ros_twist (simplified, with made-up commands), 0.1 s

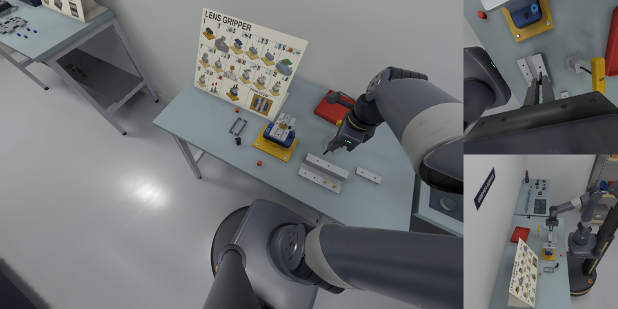R 373 43 145, 1 0 -100, 100 -4 1, 9. Base. Head 30 64. Camera -7 184 611, 38 22 -90, 50 -87 0

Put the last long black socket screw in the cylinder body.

twist: {linear: {x: 0.010, y: 0.207, z: 0.117}, angular: {x: 0.00, y: -0.04, z: -0.17}}
gripper: {position: 0.006}
cmd_vel: {linear: {x: 0.000, y: 0.000}, angular: {z: 0.00}}
head: {pan: 0.00, tilt: 0.00}
